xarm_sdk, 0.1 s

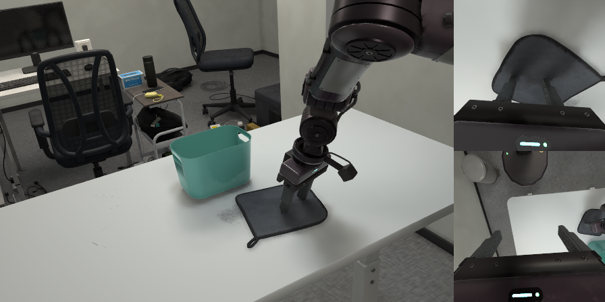R 375 20 352, 0 0 -100, 0 100 0, 110. L 515 382 17, 30 8 -95, -26 96 0, 50. Camera -121 830 536, 81 -38 -45, -47 -88 -9
right.set_servo_cartesian([375.5, 20.5, 351.6, -179.8, -0.1, -179.9])
right.set_gripper_position(850)
left.set_servo_cartesian([514.8, 382.1, 16.6, 179.9, 18.2, -164.8])
left.set_gripper_position(385)

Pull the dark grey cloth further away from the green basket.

right.set_servo_cartesian([375.3, 20.0, 351.7, -179.9, 0.0, -179.9])
left.set_servo_cartesian([515.3, 350.0, 15.6, 179.9, 18.1, -164.8])
